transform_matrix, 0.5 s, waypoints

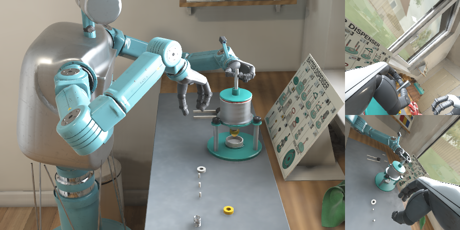R 449 -293 272, 0 0 -100, 77 64 0, 37, tips 15 21 124, 23 73 126, 7 73 125. L 587 -75 274, -42 -91 3, -91 42 4, 1, tips 17 -34 106, 19 -56 108, 7 -45 63. Base. Camera 448 -1522 865, -4 89 -45, 100 3 -3
right matrix: -0.641 0.767 0.002 0.449 0.767 0.641 0.002 -0.293 0.000 0.003 -1.000 0.272; gripper: 0.037; thumb: 0.015 0.021 0.124; index: 0.023 0.073 0.126; middle: 0.007 0.073 0.125
left matrix: 0.046 -0.908 -0.417 0.587 0.008 0.418 -0.909 -0.075 0.999 0.039 0.027 0.274; gripper: 0.001; thumb: 0.017 -0.034 0.106; index: 0.019 -0.056 0.108; middle: 0.007 -0.045 0.063
base: 0.000 0.000 0.000

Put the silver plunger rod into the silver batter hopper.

left matrix: 0.047 -0.908 -0.417 0.587 0.007 0.418 -0.909 -0.075 0.999 0.040 0.026 0.263; gripper: 0.000; thumb: 0.018 -0.038 0.104; index: 0.019 -0.052 0.106
